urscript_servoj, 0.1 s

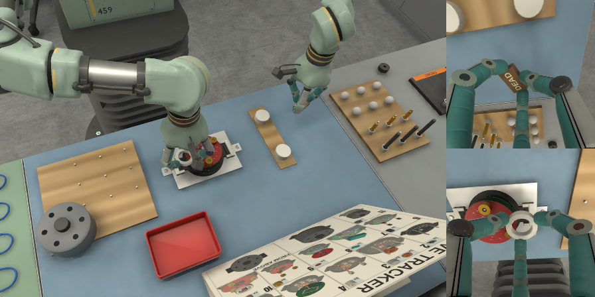R joints 105 8 -104 85 -103 95 -11, 506 19 87, 0 0 -100, -56 -83 0, 37, tips 0 -25 146, 24 14 146, -23 13 146. L joints 100 63 -95 108 -122 112 -151, 454 357 80, 0 0 -100, -94 -35 -1, 26, tips 0 7 146, 27 -12 148, -26 -11 148. Torso joints 252. Base. Camera 845 -92 721, -44 27 -86, 40 91 8
servoj([1.8390, 0.1361, -1.8210, 1.4777, -1.7915, 1.6655, -0.1959]) # right
rq_move(189) # right
set_thumb([0.000, -0.025, 0.146]) # right
set_index([0.024, 0.014, 0.146]) # right
set_middle([-0.023, 0.013, 0.146]) # right
servoj([1.7385, 1.1011, -1.6588, 1.8860, -2.1287, 1.9569, -2.6394]) # left
rq_move(208) # left
set_thumb([0.000, 0.007, 0.146]) # left
set_index([0.027, -0.012, 0.148]) # left
set_middle([-0.026, -0.011, 0.148]) # left
set_torso([0.252])
set_base([0.000, 0.000, 0.0000])

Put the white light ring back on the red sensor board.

servoj([1.8290, 0.0379, -1.8030, 1.4418, -1.7879, 1.6587, -0.1832]) # right
rq_move(216) # right
set_thumb([0.000, -0.019, 0.144]) # right
set_index([0.016, 0.009, 0.143]) # right
set_middle([-0.016, 0.009, 0.143]) # right
servoj([1.7389, 1.1003, -1.6586, 1.8864, -2.1287, 1.9572, -2.6387]) # left
rq_move(235) # left
set_thumb([0.001, 0.004, 0.145]) # left
set_index([0.006, -0.008, 0.141]) # left
set_middle([-0.005, -0.006, 0.140]) # left
